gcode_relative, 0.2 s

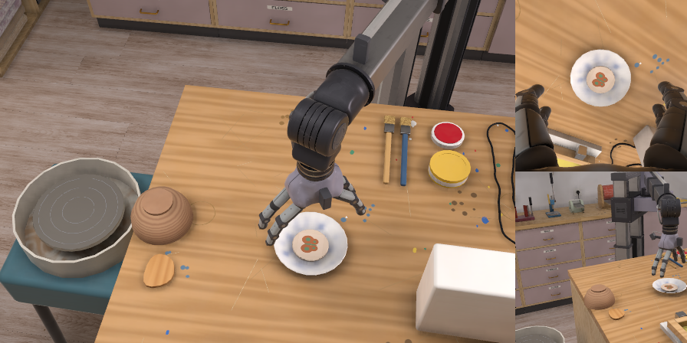R 422 -917 95, 0 0 -100, 26 97 0, 126, tips 18 -87 138, 18 87 139, -18 87 139, -18 -87 139. Camera 873 -1312 1007, -52 33 -79, 57 82 -4

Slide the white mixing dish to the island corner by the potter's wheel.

G91 G1 X0.1 Y0.0 Z-19.5
